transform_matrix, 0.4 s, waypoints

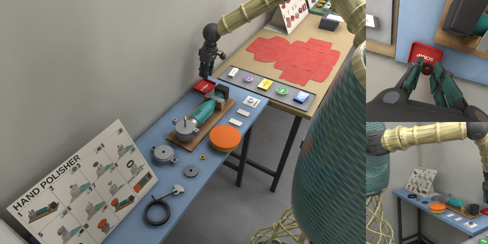R 794 -471 109, 13 1 -99, 0 100 1, 26. Base. Camera 162 527 929, 44 -55 -71, -80 -59 -4
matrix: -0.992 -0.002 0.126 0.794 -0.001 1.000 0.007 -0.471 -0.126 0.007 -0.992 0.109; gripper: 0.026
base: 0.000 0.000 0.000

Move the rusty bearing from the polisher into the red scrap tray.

matrix: -0.991 0.000 0.136 0.799 0.000 1.000 0.004 -0.481 -0.136 0.004 -0.991 0.064; gripper: 0.001
